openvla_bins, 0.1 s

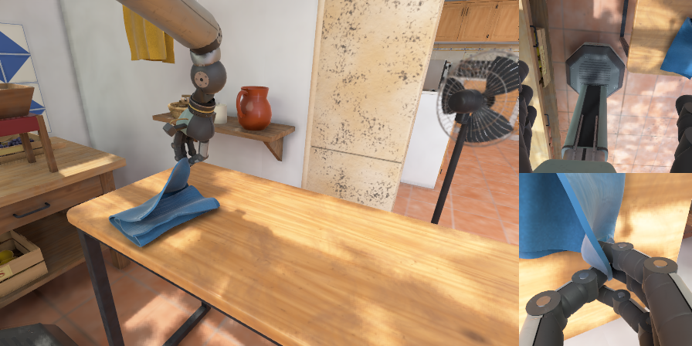R -186 -35 730, -33 75 58, -79 -55 26, 0, tips 0 -6 145, 23 -3 144, 0 10 149, -23 -5 143. L -499 -483 715, -3 92 39, 85 22 -47, 126, tips 0 76 145, 23 -74 147, 0 -74 147, -23 -74 147. Camera 1154, 2 -92 -39

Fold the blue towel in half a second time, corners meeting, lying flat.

121 123 128 127 125 120 0 128 128 128 128 128 128 128 128 128 128 128 128 128 128 128 128 128 128 255 128 128 128 128 128 128 128 128 128 128 128 128
